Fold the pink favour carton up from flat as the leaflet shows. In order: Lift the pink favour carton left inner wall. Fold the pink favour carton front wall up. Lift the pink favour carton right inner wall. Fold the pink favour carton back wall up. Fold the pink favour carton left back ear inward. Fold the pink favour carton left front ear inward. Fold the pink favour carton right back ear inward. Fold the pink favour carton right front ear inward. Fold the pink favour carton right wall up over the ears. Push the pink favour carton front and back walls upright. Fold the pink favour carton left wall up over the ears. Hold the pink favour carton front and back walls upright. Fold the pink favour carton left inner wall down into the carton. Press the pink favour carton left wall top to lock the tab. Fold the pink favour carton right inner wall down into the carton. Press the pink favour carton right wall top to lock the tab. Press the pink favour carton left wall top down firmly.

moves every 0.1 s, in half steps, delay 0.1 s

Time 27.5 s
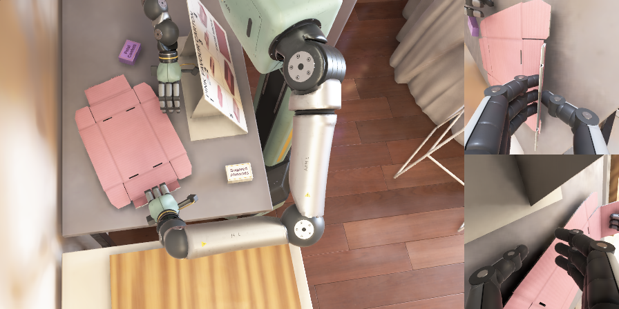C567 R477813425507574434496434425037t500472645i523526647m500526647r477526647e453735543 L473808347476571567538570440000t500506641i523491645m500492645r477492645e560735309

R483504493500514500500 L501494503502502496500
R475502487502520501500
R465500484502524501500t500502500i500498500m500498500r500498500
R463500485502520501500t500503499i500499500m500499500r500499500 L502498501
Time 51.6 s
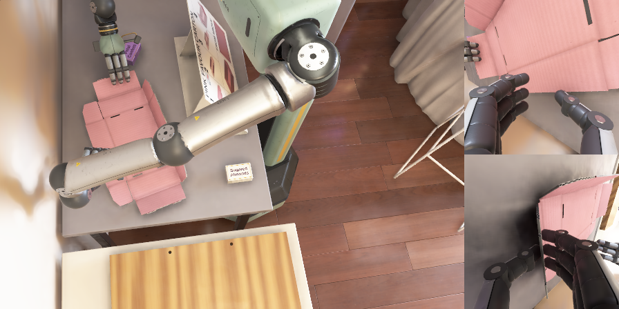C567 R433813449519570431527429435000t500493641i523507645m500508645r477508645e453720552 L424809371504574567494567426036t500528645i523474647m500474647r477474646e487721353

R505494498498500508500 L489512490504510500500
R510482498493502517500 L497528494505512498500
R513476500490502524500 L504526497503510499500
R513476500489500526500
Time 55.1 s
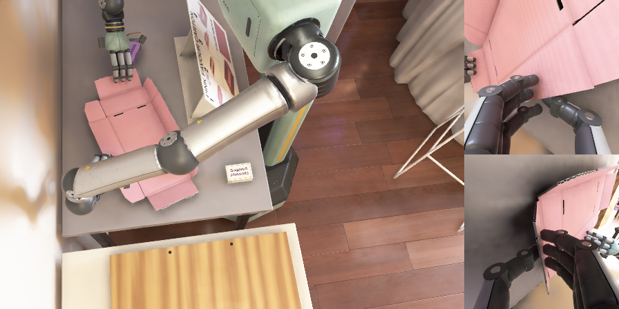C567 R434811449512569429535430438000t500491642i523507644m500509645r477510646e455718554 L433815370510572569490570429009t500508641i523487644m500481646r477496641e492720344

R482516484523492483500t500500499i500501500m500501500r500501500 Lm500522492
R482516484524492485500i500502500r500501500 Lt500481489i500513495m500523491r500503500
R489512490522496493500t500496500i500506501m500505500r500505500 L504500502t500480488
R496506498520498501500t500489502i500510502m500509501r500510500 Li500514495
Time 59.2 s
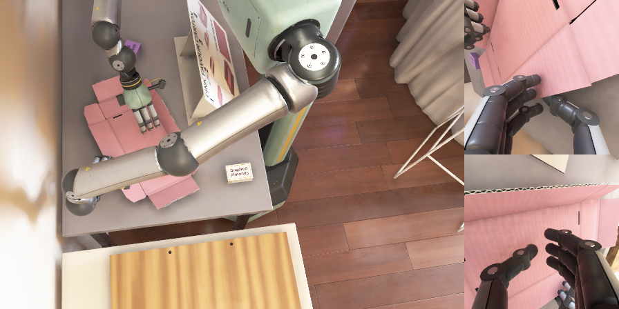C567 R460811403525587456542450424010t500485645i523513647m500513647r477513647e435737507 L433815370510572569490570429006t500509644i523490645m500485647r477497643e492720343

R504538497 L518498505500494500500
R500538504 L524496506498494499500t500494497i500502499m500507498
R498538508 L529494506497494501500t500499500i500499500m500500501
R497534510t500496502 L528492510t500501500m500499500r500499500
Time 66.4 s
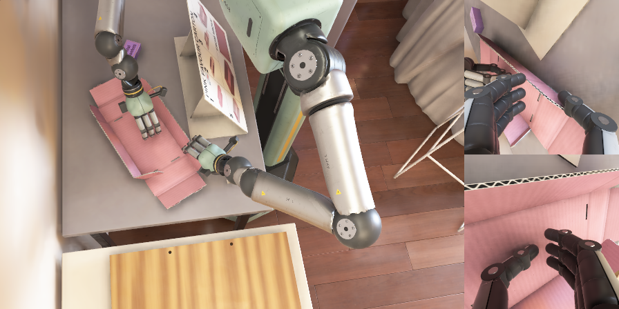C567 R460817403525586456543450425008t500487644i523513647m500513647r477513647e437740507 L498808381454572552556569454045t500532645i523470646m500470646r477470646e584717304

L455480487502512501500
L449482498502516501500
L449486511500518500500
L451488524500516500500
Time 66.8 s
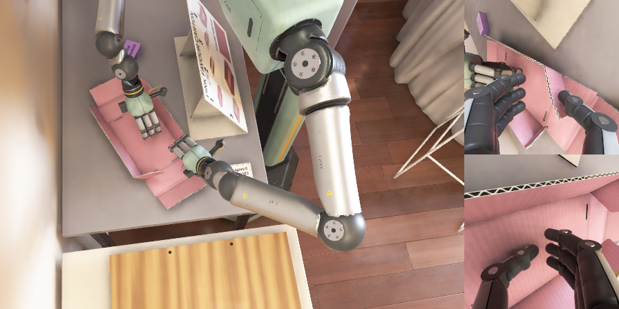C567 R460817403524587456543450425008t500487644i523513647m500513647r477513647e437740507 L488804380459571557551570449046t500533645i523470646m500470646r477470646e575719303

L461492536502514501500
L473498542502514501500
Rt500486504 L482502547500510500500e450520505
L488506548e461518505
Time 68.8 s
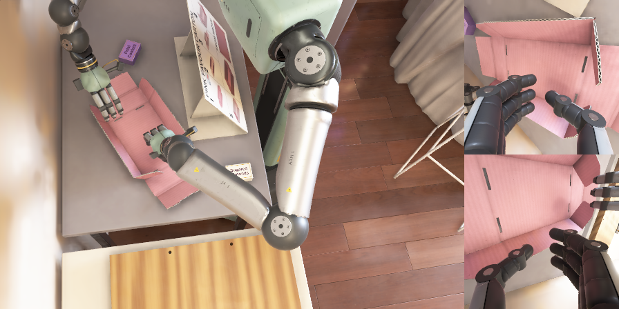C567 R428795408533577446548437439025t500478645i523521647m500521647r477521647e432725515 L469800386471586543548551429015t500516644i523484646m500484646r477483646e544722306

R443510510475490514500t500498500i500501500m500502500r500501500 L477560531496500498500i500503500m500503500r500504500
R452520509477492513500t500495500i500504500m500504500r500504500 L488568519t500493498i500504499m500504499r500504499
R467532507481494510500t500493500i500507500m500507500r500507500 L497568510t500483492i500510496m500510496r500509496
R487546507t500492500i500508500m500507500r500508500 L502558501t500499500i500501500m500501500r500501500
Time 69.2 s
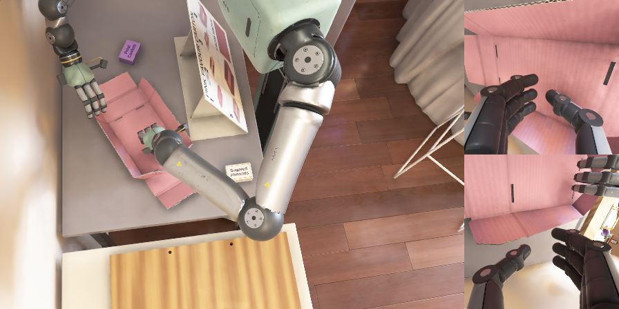C567 R417799410530570435557432454034t500473645i523525647m500525647r477525647e433727518 L465814391472587541549550428004t500510643i523489646m500489646r477488645e538730311

R499542506 L504538497t500504502
R504520502 L504516497i500496502r500497502
Lt500508504
Lt500510504
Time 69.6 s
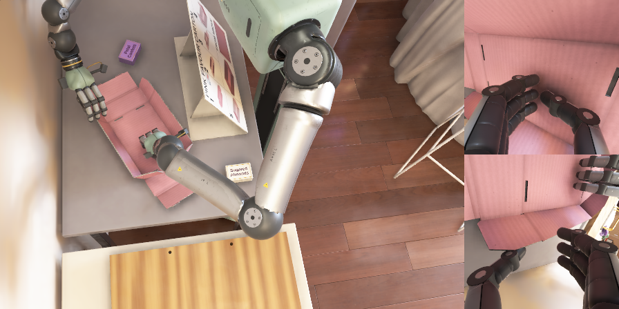C567 R417805411530570435558432454045t500468645i523530647m500530647r477530647e434730518 L465818390471586542549550429002t500507641i523488646m500488646r477487646e538732312

Lt500512505
Lt500514505
R500498500 Lt500515506
R499498502 Lt500516506
Lt500518506
Lt500519506
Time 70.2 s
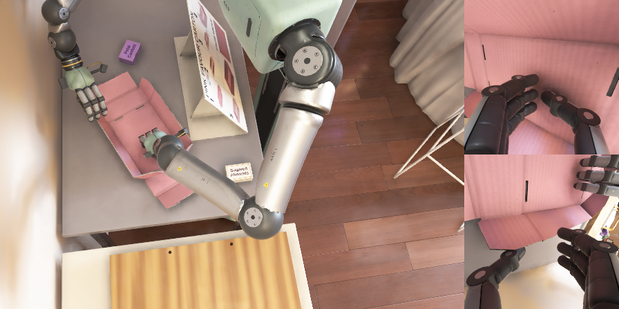C567 R416805411530570435557432454045t500468645i523530647m500530647r477531647e434730518 L465818391471586542549551429004t500509642i523487647m500488646r477487646e538732312

Lt500520507
Lt500520507
R502500501 Lt500521507
R509514509 Lt500522507
R517524520501500498500 Lt500523506
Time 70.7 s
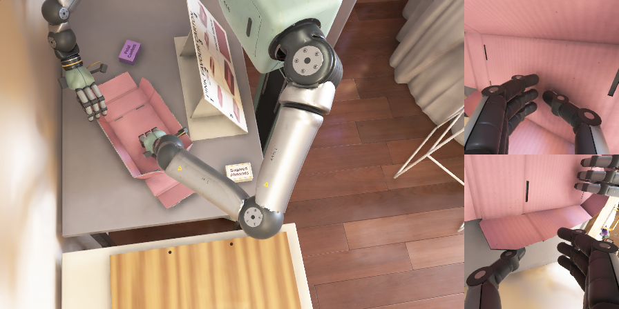C567 R417806412530570435558432454045t500468645i523531647m500530647r477531647e435730518 L465818391471586542548551429005t500511643i523487647m500488646r477487646e538732312

R530510525503502495500
R540488523504504493500 Lt500524506
R547478514506504492500 Lt500524506
R550478499507504490500t500501499 Lt500524506
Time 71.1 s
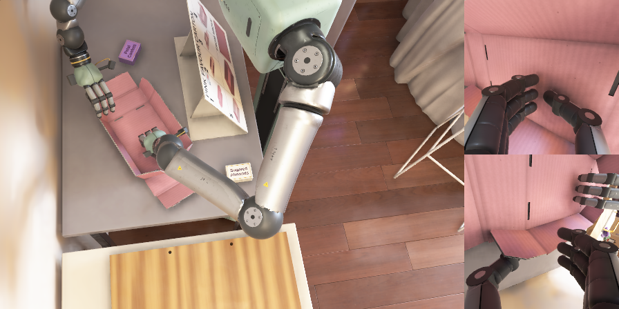C567 R425805417532570436553431451046t500467646i523530647m500530647r477531647e437730524 L465817391471586542548551429006t500512643i523487647m500488646r477487646e538732311

R548482482507504488500t500502499 Lt500524506
R545488470506504489500 Lt500524506
R538494459505504491500t500503499e491506470 Lt500525506
R528498451506504492500
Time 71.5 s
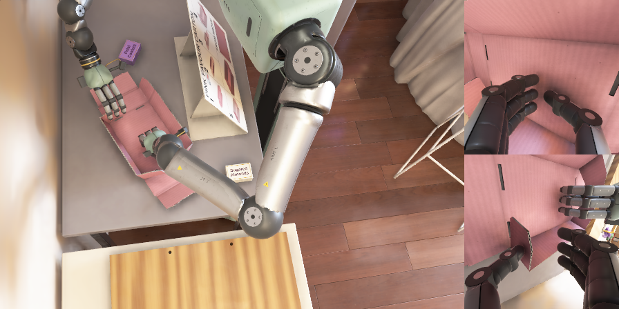C567 R434803411535570438546429446045t500467645i523530647m500530647r477531647e437731521 L465817391471586542548551429007t500512643i523487647m500488646r477487646e538732312

R514504451 L508514493
R507508461
R499500502497500501500
R489492546496498503500
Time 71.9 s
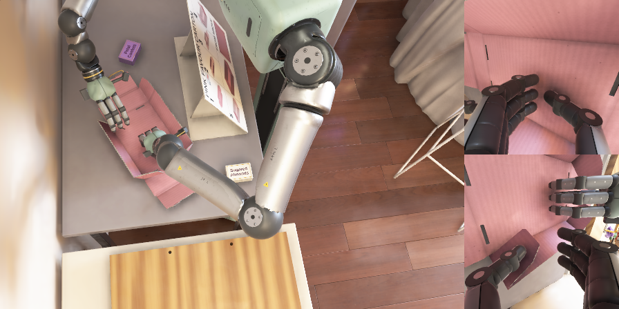C567 R435804405536570439544429445044t500469644i523531647m500530647r477531647e435733516 L465817391471586542548551429007t500512643i523487647m500488646r477487646e538732312

R476494571497498505500
R473500572498498504500
R490504579504500493500t500499501 Lt500525506
R513504586510504485500
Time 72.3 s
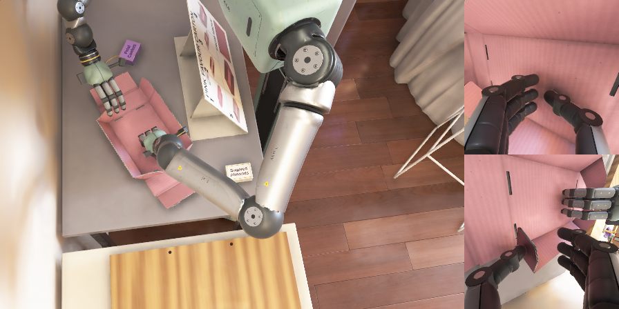C567 R432804423537570439544429445044t500468645i523531647m500530647r477531647e438729528 L465817391471586542548551429007t500512643i523487647m500488646r477487646e538732311

R531502591509510487500
R542502592505514494500
R551502588501516498500
R558504578500516500500
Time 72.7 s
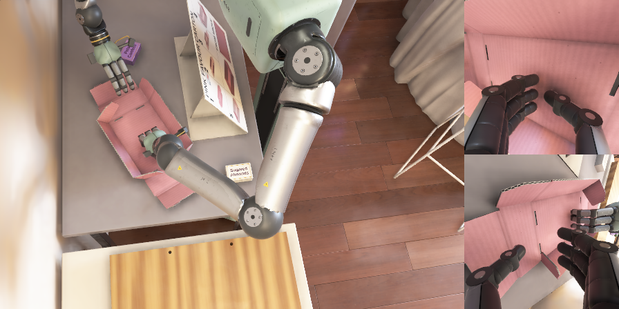C567 R440804441535571438535429439045t500468645i523531647m500530647r477531647e448723546 L465817391471586542548551429007t500512644i523487647m500488646r477487646e538732311

R569506566501518498500 Lt500525506
R578508550501520498500
R566514503498516499500
R547518457498510499500
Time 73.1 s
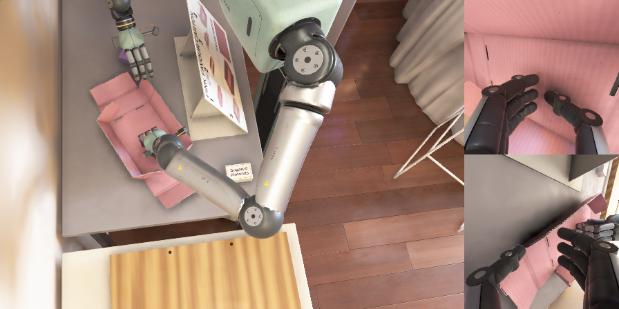C567 R456807448526570434526429435045t500468645i523531647m500530647r477531647e457716557 L465817391471586542548551429008t500513644i523487647m500488646r477487646e538732311

R524510442500502500500e479532471
R500498453e477524470
R480486460499492502500
R474480464500486500500
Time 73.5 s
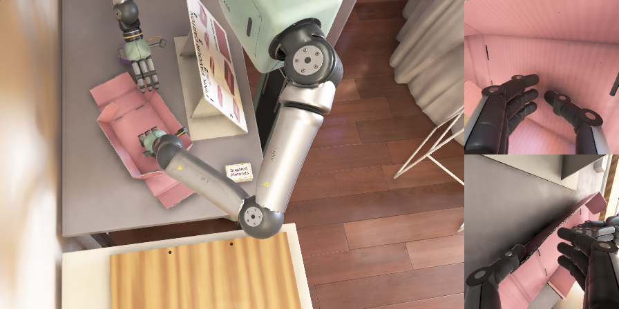C567 R454807439528570435528429435045t500467645i523531647m500530647r477531647e453722552 L465817391471586542548551429008t500513644i523487647m500488646r477487646e538732311

R478478457500484500500
R486480450500484500500
R503484447500484500500
R514488448502484501500t500502499
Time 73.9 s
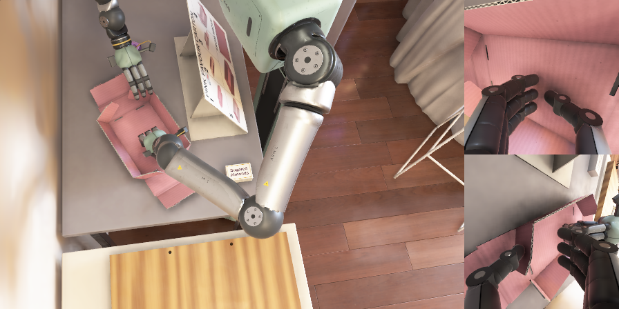C567 R453803429536570439535429439046t500467645i523531647m500530647r477531647e446727542 L465817391471586542548551429008t500513644i523487647m500488646r477487646e538732311

R526494455502486501500
R536500462500488500500
R541506470
R535508480t500502500
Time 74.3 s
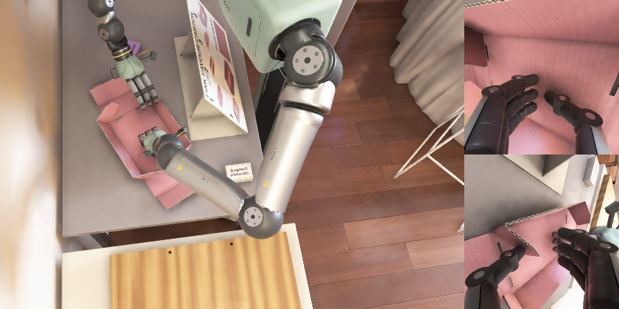C567 R460804421540570442539429442044t500468645i523531647m500530647r477531647e443731534 L465817391471586542548551429008t500513644i523487647m500488646r477487646e538732311

R500500504500502500500
R460492529499506502500
R444492550500510500500
R444498559498510499500t500498500i500501500m500501500r500501500
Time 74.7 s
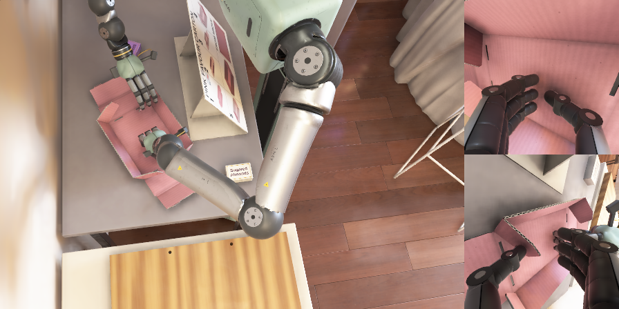C567 R452803429537570439536429440043t500469645i523531647m500530647r477531647e445729539 L465817391471586542548551429008t500513644i523487647m500488646r477487646e538732311

R430496556495502497500t500495501i500504500m500504500r500504500
R418494548494492495500t500498501i500501500m500501500r500501500e490476502 Lt500524506
R416492544494490495500t500496500i500503500m500504500r500503500
R420492544491492495500t500499500i500501500m500501500r500501500
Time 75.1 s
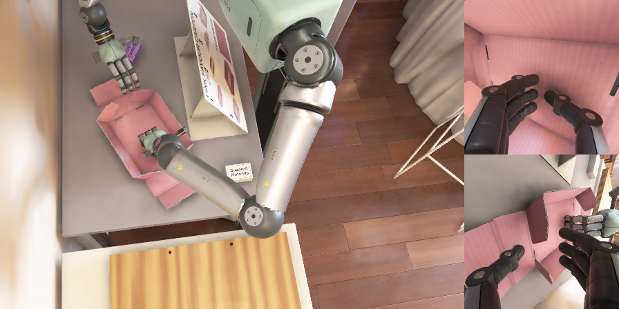C567 R436802439541566438536425444048t500466645i523533647m500532647r477533647e445723542 L465817391471586542548551429007t500513644i523487647m500488646r477487646e538732311

R430492547492496494500t500495500i500504500m500504500r500504500
R440496545492498494500t500499500i500501500m500501500r500501500
R458518532490500493500t500496500i500504500m500504500r500504500
R477538517490500493500t500493500i500506500m500507500r500506500
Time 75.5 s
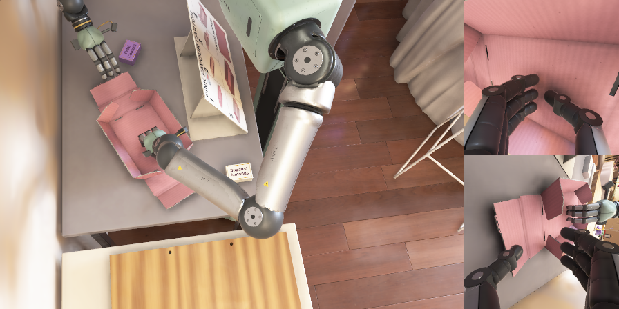C567 R423802448545559433533419451054t500464645i523535647m500535647r477535647e443723539 L465817391471586542548551429008t500513644i523487647m500488646r477487646e538732311

R493530505t500490500i500510500m500510500r500510500
Rt500488500i500511500m500511500r500511500
hold
hold
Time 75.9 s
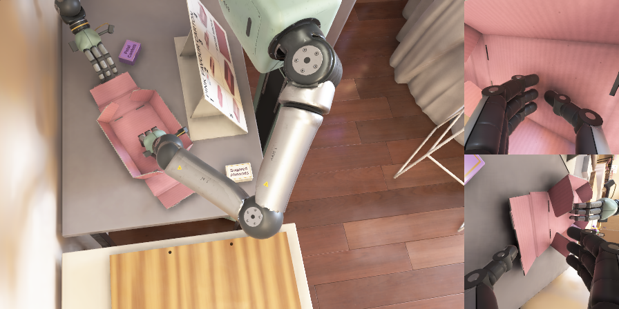C567 R422806449547557432532418453077t500452645i523547647m500547647r477547647e442725537 L465817391471586542548551429008t500513644i523487647m500488646r477487646e538732311

R506510492
R514518482500500500500i500502500m500502500r500502500
R526512468498500499500t500495500i500505500m500505500r500505500
R532498456
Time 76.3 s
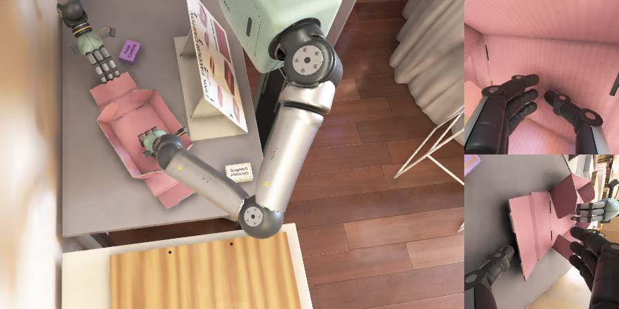C567 R426809444547556432532417453084t500449645i523550647m500550647r477550647e442727536 L465817391471586542548551429008t500513644i523487647m500488646r477487646e538732311

R537492452498500499500
R534488452
R532488456502500501500
R532486456503500504500
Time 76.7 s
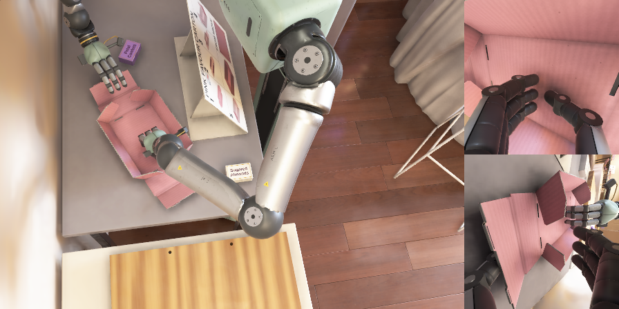C567 R432807435547557432532418453090t500445645i523552647m500552647r477552647e443729535 L465817391471586542548551429008t500513644i523487647m500488646r477487646e538732311

R531486458504500505500t500500499
R530484459504500505500
R529482459507500504500t500503500 Lt500523505
R528482460507500504500t500504501
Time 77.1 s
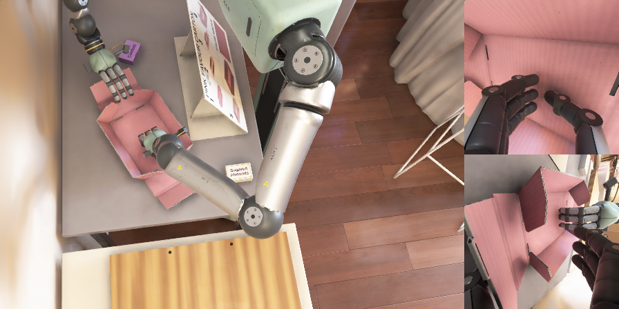C567 R438804427545561435534420450092t500442644i523552647m500552647r477552647e442730533 L465817391471586542548551429008t500513644i523487647m500488646r477487646e538732311

R526480464506500505500t500505501e490496485
R527478467506500505500t500506501 Lt500523506
R528482465506500505500t500507501
R526488464505500503500
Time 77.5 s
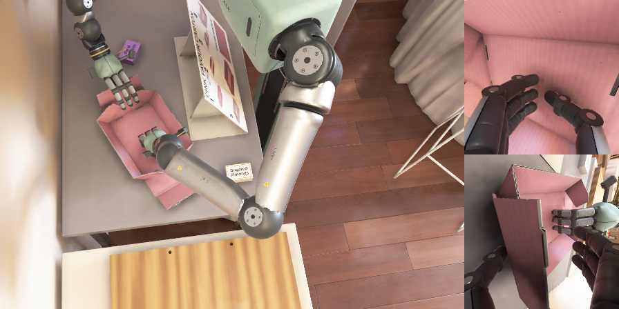C567 R442800420542566438537425446091t500443645i523552647m500552647r477552647e440730530 L465817391471586542548551429008t500513643i523487647m500488646r477487646e538732311

R525494466t500507501
R524498467500500500500
R518498478t500508501
R508498493t500508501
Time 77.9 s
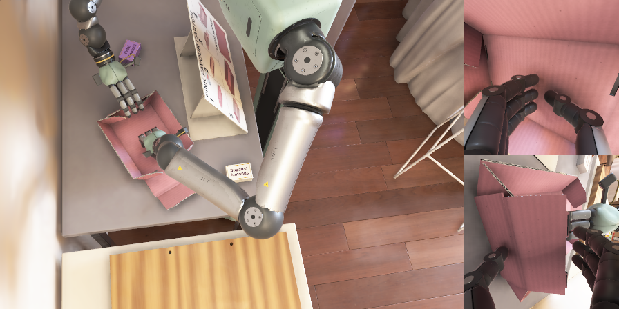C567 R446800415542567439538426444092t500443645i523552647m500552647r477552647e439732527 L465817391471586542548551429008t500513643i523487647m500488646r477487646e538732311

R493502514t500510501
R478504534t500508501i500503500m500503500r500503500 Lt500522506
R468506549502498501500t500505500
R464504556503496504500
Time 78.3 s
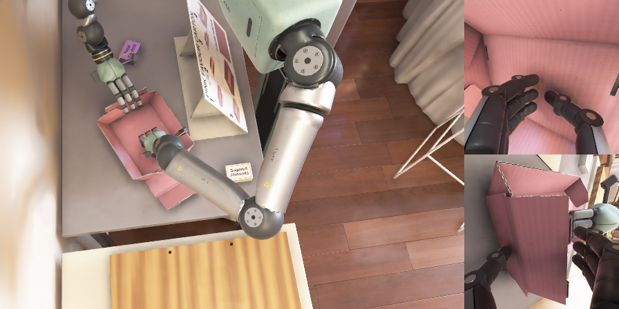C567 R441801423542568440539427445088t500449645i523554647m500554647r477554647e440730530 L465817391471586542548551429008t500513643i523487647m500488646r477487646e538732311

R458490562508490506500t500496500i500504500m500504500r500504500
R460472563513484509500i500501500m500501500r500501500
R469456549516480513500t500491500i500504500m500504500r500504500
R482446529517476516500t500495499i500501499m500501499r500501499
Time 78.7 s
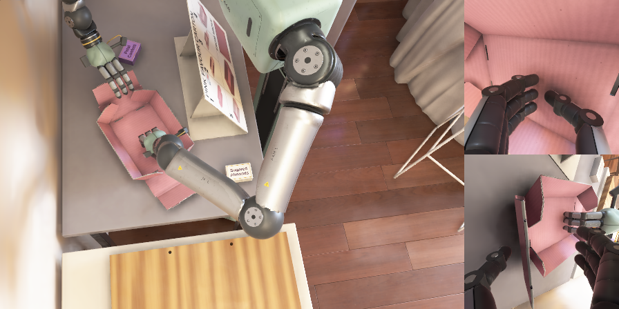C567 R434794435543576451551435444096t500444645i523557647m500557647r477557647e438722533 L465817391471586542548551429008t500513643i523487647m500488646r477487646e538732311

R494442511516474517500t500493499i500504499m500504499r500504499
R501440498515472519500t500497500i500501500m500501500r500501500e467452460
R506446492513470518500t500495500i500504500m500504500r500504500e465444455 Lt500521506
R507456490510470519500t500499500i500499500m500499500r500499500e470448455
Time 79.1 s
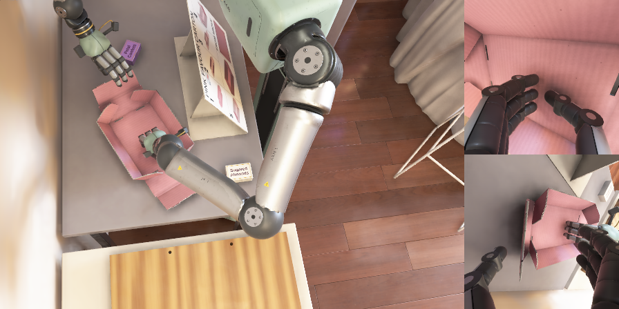C567 R434783435540586468570448451104t500439645i523560647m500560647r477560647e432712526 L465817391471586542548551429008t500513643i523487647m500488646r477487646e538732311

R511468488506470519500t500497500i500503500m500503500r500502500e475458457 Lt500521507
R511478483501468519500t500499500i500501500m500501500r500501500e481460463
R513490480498468517500t500495500i500505500m500505500r500505500e483460464
R514496478493468517500t500493500i500507500m500507500r500507500e485456469
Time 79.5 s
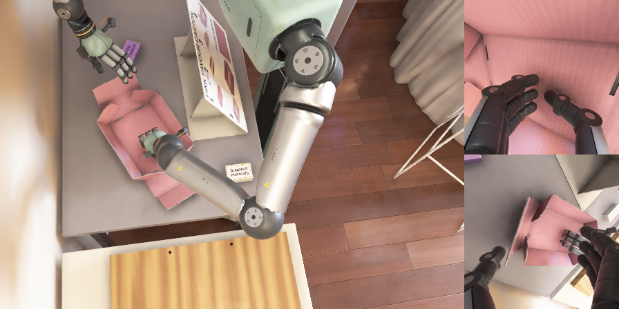C567 R436779432535590477584458466107t500437645i523562647m500562647r477561647e428703519 L465817390471586542548551429007t500512644i523487647m500488646r477487646e538732311

R514500478492468516500t500491500i500510500m500510500r500510500e487464473
R514502478492468516500t500498500i500499500m500499500r500499500e492480473 Le496502503
R515502476492468516500t500499500i500499500m500499500r500499500
R515504476492468519500t500497500i500502500m500502500r500502500 Lt500522505
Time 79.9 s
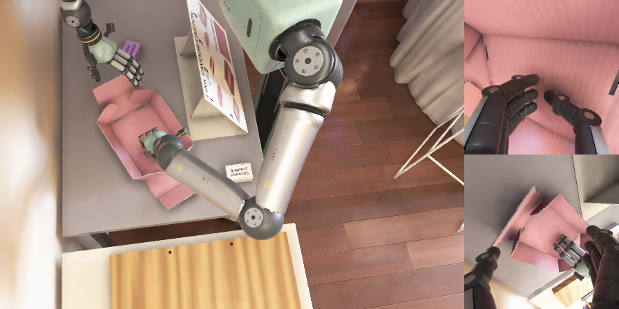C567 R439780426528594479595470494117t500431645i523566647m500566647r477566647e426698513 L465817390471586542548551429007t500512644i523487647m500488646r477487646e538731311

R519510476492470519500t500493500i500508500m500508500r500508500
R520512474493470517500r500507500
R523516474493468517500i500503500m500503500
R526520473492470519500
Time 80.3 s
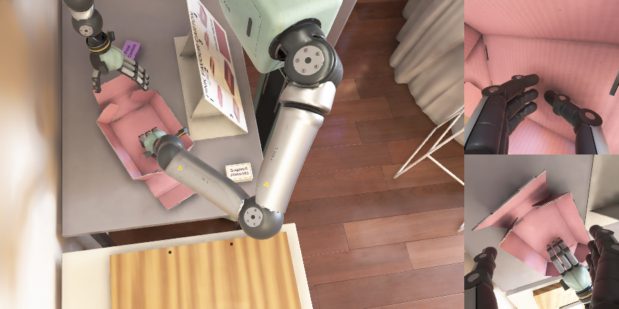C567 R443783421520596480597483518126t500424645i523574647m500574647r477574647e424698507 L465817390471586542548551429007t500513644i523487647m500488646r477487646e538731311

R530526473494470520500
R533528472494470520500
R534530470493470521500
R533532472493470521500
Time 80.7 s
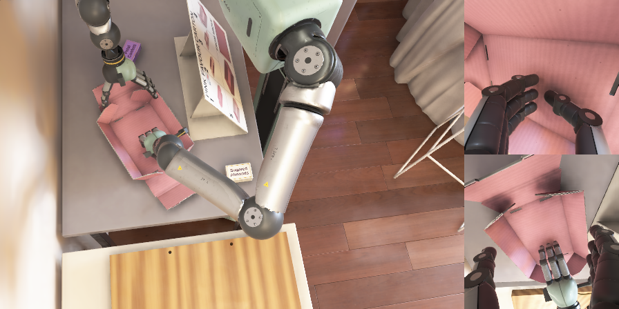C567 R448789415511597480593497538126t500424645i523574647m500574647r477574647e423701498 L465817390471586542548551429007t500513644i523487647m500488646r477487646e538731311

R533532472496470520500
R532530474497472519500 Lt500521505
R523518483496482512500
hold
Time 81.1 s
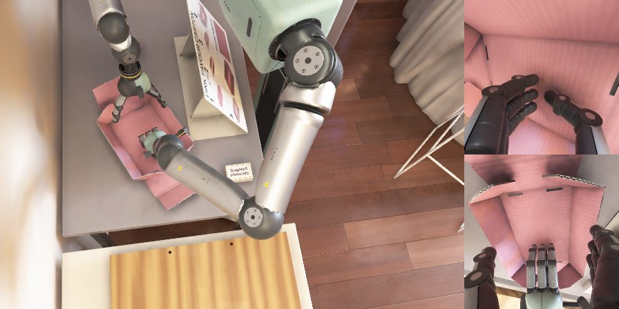C567 R454795409502598479583510555126t500424645i523574647m500574647r477574647e423704488 L465817390471586542548551429007t500512643i523487647m500488646r477487646e538732311

R501500503
hold
hold
hold
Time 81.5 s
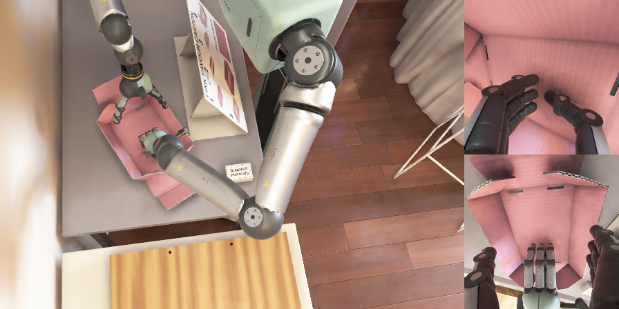C567 R454795410503598478583510554126t500424645i523574647m500574647r477574647e423704489 L465817390471586542548551429007t500513643i523487647m500488646r477487646e538732311

R500500500
Lt500521506
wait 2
Rt500498499i500502499m500502499r500502499
Rt500491495i500509496m500509496r500509496
Rt500482488i500519489m500519489r500519489
Rt500477483i500524485m500524485r500524485
Rt500480484i500520486m500520486r500520486
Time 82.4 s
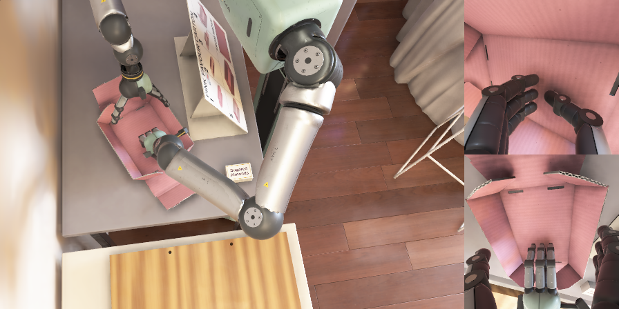C567 R454795410503598478583510554126t500408634i523594635m500594635r477594635e423704489 L465817390471586542548551429007t500513643i523487647m500488646r477487646e538732311

Rm500512490
Rt500493493i500505495m500505495
Rr500502498
hold
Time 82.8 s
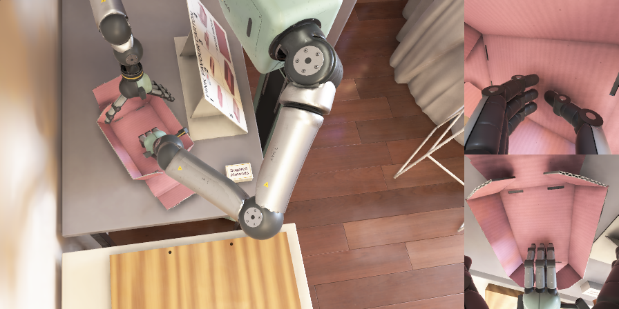C567 R454795410503598478583510554126t500399625i523601629m500602629r477602629e423704489 L465817390471586542548551429007t500513643i523487647m500488646r477487646e538732311

R512516495498500504500e501504485
R532546487495502509500
R531560485493502510500
R512554486494502508500
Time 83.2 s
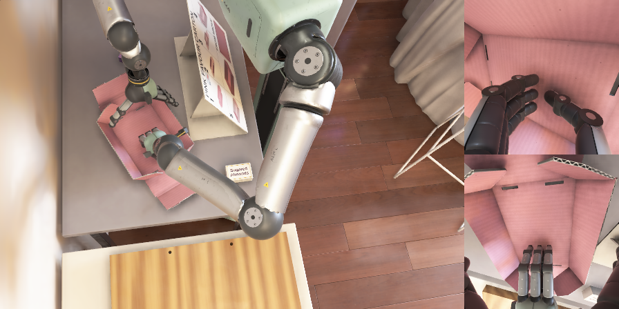C567 R458803407498597476583515553126t500398625i523601630m500602629r477602629e424709484 L465817390471586542548551429007t500513643i523487647m500488646r477487646e538732311

R489536487
R474516482500500500500
R467504476503498495500
R467500473504498493500
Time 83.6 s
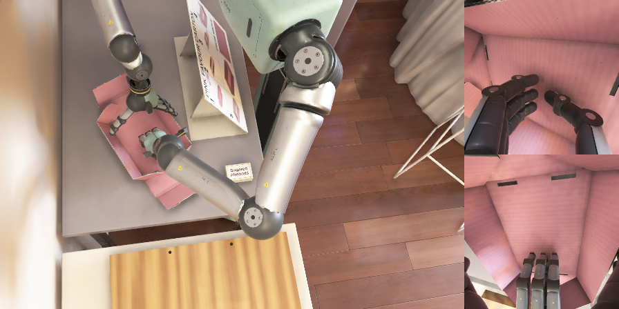C567 R453808403499597476583514554126t500398625i523602629m500602629r477602629e425712482 L465817390471586542548551429008t500513643i523487647m500488646r477487646e538732311

R471508478507498490500i500501499
R483518484510496485500
R496520491512494481500
R504518497511496483500
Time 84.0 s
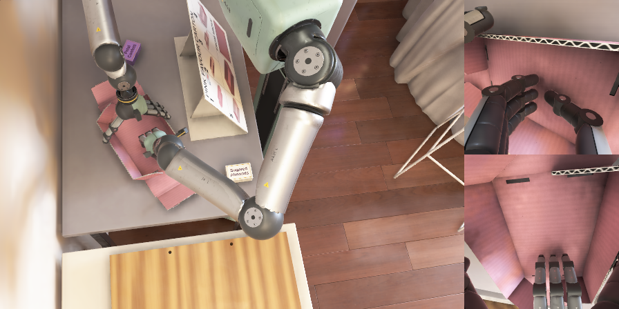C567 R451811401512598485582499557126t500398625i523603628m500602629r477602629e426713478 L465817390471586542548551429008t500513643i523487647m500488646r477487646e538732311

R511512506508498489500 L506504497t500525506i500496500m500496500r500496500
R519508512504498493500 L508484497t500527505i500495500m500495500r500495500
R520504513502498496500 L509466496t500525505i500497500m500496500r500497500
R515500510 L507456495t500523502i500495500m500495500r500495500
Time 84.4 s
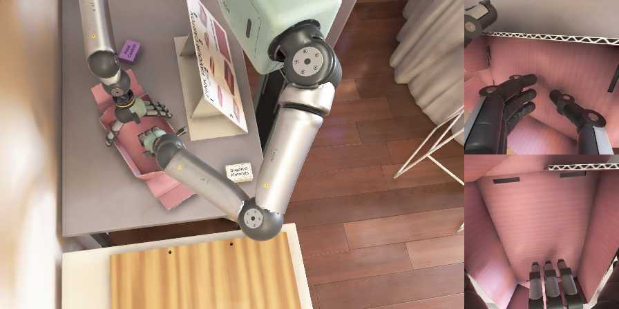C567 R453812402516598488582494557126t500398625i523602629m500602629r477602629e426714476 L466813389472587541549550429032t500533649i523484647m500483646r477483646e538730310

L505448498t500506500i500497500m500497500r500498500
L505448498t500492497i500495500m500495500r500495500
L511446488504500502500t500490497i500493500m500493500r500493500
Rt500499500 L521444473506500505500t500494497i500491500m500491500r500491500e547462475
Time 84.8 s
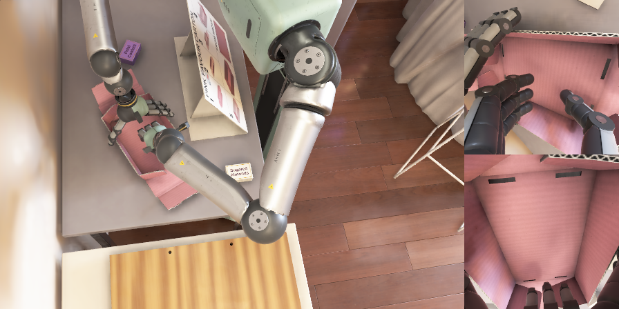C567 R454812402516598488582494557126t500398625i523602629m500602629r477602629e426714477 L468801387471586543548552429036t500531646i523477647m500477646r477477646e541725307

L535446455510500507500t500498498e577456470
Ri500502499 L544454442513500509500i500496500
Rt500501501 L552470430513500509500m500499500
L556488423511502508500
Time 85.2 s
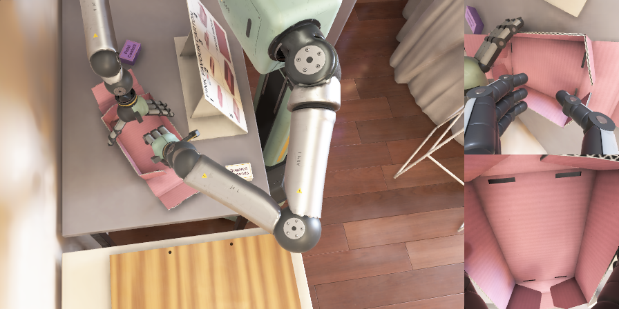C567 R454812402516598488582494557126t500396624i523605627m500602629r477602629e426713477 L477793374465579550545561434040t500530645i523472647m500472646r477472646e561716302

L557502422510502507500
Rt500502502i500498502 L558508420510500507500
L557512422511500506500
Ri500497502 L556520423511500506500
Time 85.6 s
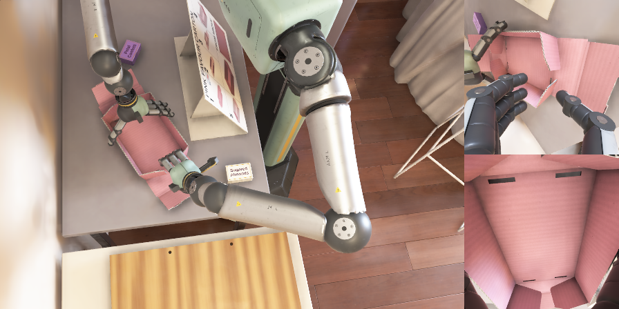C567 R454812402516598488582494557126t500396624i523605627m500602629r477602629e426713477 L489795356462573556541568439040t500530645i523472647m500472646r477472646e582709302

Ri500497502 L551536429511500508500
Rt500503502i500497502 L544554442513500509500
Ri500497501 L529564461511500508500
L513564484508500506500
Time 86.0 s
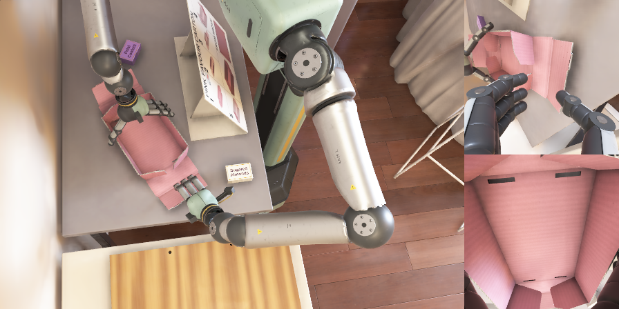C567 R454812402516598488582494557126t500397625i523602629m500602629r477602629e426713477 L496805345458566562538575445040t500530645i523472647m500472646r477472646e588708304

L504548500
L501520503
Ri500504497 L501504503500500500500
R501502503
